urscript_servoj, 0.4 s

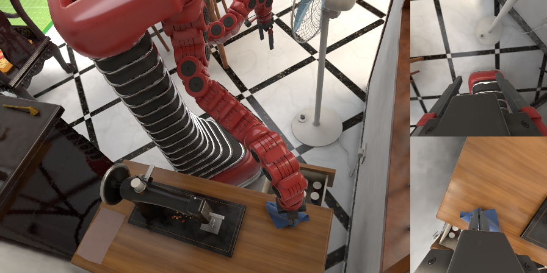R joints 120 20 -23 10 -26 -33 27, 109 -755 808, -4 -11 -99, -92 40 -1, 2. L joints 1 7 -30 27 -67 -39 -17, 500 61 774, 0 0 -100, 0 -100 0, 80. Torso joints 658. Camera -41 -1014 1811, 3 58 -81, 88 -40 -26
servoj([2.0978, 0.3413, -0.3991, 0.1788, -0.4491, -0.5829, 0.4765]) # right
rq_move(248) # right
servoj([0.0095, 0.1157, -0.5308, 0.4640, -1.1743, -0.6812, -0.2901]) # left
rq_move(0) # left
set_torso([0.658])

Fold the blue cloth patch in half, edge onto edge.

servoj([2.1194, 0.3191, -0.4235, 0.2127, -0.5387, -0.6030, 0.3820]) # right
rq_move(238) # right
